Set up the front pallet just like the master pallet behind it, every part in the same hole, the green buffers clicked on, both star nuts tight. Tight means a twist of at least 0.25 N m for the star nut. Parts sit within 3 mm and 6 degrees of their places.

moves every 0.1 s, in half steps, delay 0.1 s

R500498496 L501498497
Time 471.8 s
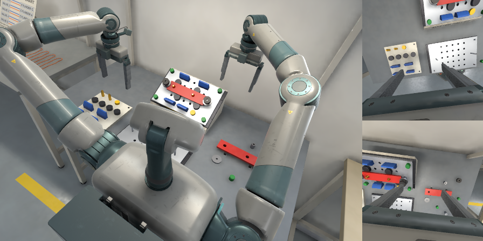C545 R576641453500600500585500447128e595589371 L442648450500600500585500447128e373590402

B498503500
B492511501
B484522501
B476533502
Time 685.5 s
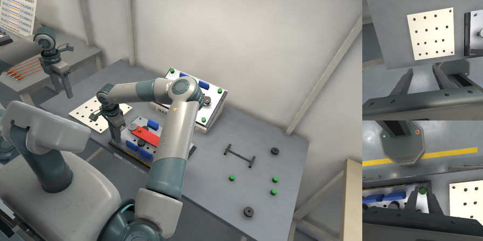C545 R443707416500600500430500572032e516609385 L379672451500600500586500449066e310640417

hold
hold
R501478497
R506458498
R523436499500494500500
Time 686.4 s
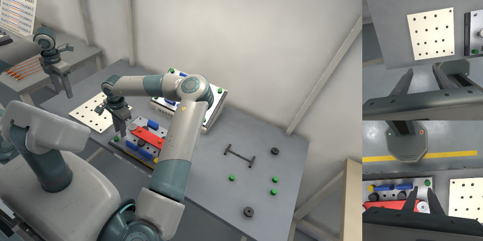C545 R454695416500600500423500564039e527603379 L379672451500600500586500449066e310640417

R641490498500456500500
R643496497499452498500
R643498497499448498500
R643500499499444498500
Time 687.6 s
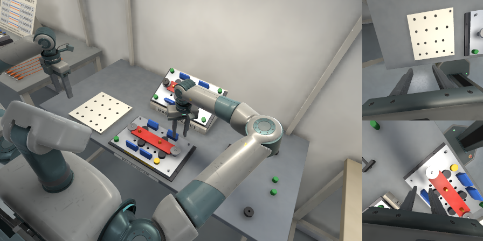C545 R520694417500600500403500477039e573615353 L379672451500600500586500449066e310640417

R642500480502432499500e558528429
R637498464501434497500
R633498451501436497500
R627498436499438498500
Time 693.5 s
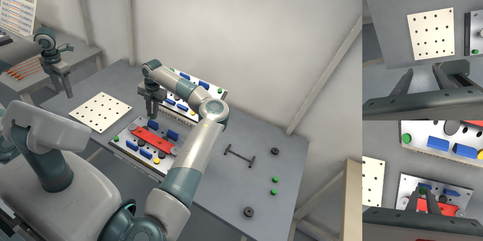C545 R478692446500600499592500462022e536626384 L379672451500600500586500449066e310640417

R421534554503478501500
R444546537503484501500
R472546521
R488538507
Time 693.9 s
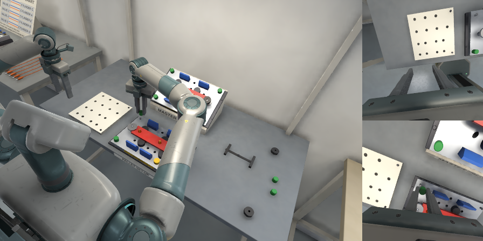C545 R467698454500600499596500472022e522631389 L379672451500600500586500449066e310640417

R496524502502498499500
R499510498
hold
hold
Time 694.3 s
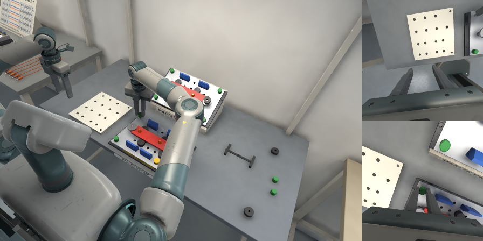C545 R466702455500600500596500473022e522633389 L379672451500600500586500449066e310640417

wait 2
R498500496
hold
R497504497
R499508498
R501512497
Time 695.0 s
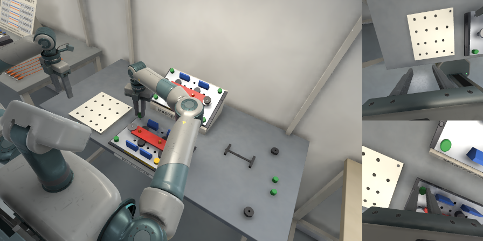C545 R466702455500600500596500473022e521633390 L379672451500600500586500449066e310640417

R501512497
R501512497
R501510497
R501510497
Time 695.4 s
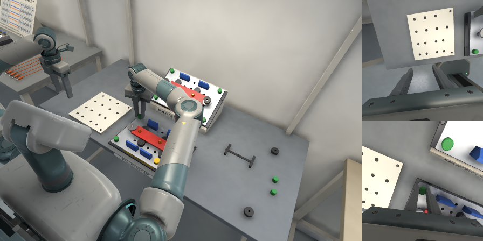C545 R466704455500600500596500473022e521635390 L379672451500600500586500449066e310640417

R501512497
R500512496e494506502
R500512496e494506502
R500512496e494506502
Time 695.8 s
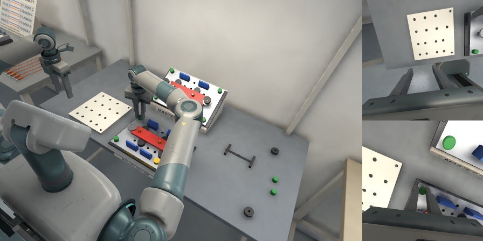C545 R466707455500600500596500473022e521635390 L380672451500600500586500449066e310639417

R501514497e497508499
R501518497
R501522497
hold
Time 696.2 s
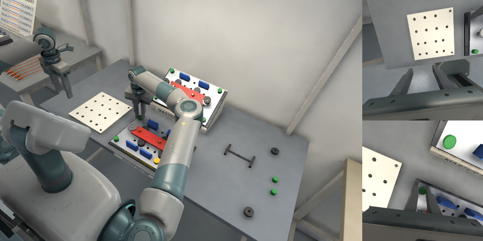C545 R466707455500600500596500473023e521635390 L379672451500600500586500449066e310640417

R501498497500500500500
hold
hold
hold
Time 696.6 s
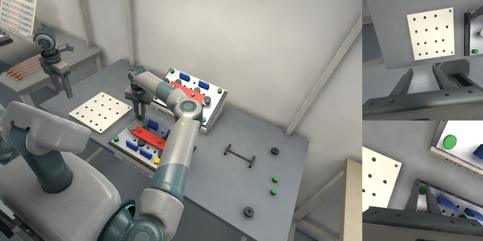C545 R466707455500600500596500473022e521635390 L380673451500600500586500449066e310640418

hold
L500498496
R500500496500500500510
hold
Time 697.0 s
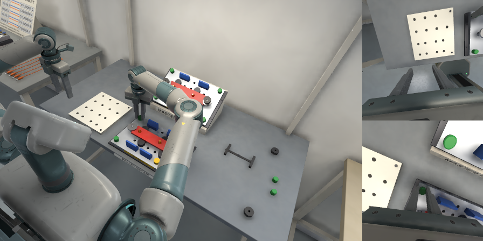C545 R466707455500600500596500473022e521635390 L379672451500600500586500449066e310640417

hold
hold
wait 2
R501478497
R504458494
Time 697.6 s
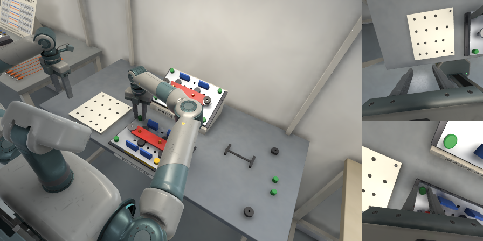C545 R466707454500600500596500473032e521635390 L379672451500600500586500449066e310640417

R520434487500502500500
R542426475501506502500
R577436462500510500500
R604456448500514500507
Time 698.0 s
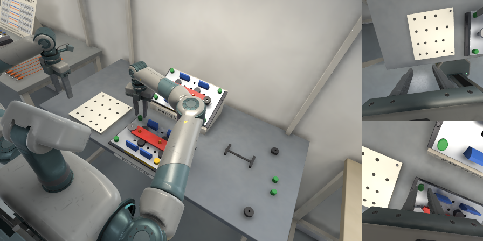C545 R468699453500600500596500472032e524630388 L379673451500600500586500449066e310640417

R622476440500516500500
R629490435500518500500
R631496434498520501500
R631498434498522501500
